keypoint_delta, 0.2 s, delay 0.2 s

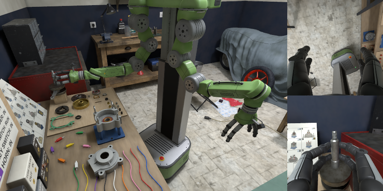R -581 460 975, -97 0 -24, -24 0 97, 14, tips 18 -15 146, 18 14 145, -18 14 145, -18 -15 146. L 470 597 595, 0 100 0, -98 0 -20, 126, tips 18 74 147, 18 -74 147, -18 -74 147, -18 74 147. Base. Camera 645, 0 52 85, 100 1 0

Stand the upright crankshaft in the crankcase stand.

R501501500502501495499501504t500499500i500502501m500502500r500499500 L501500500499500500499500500 B500500500
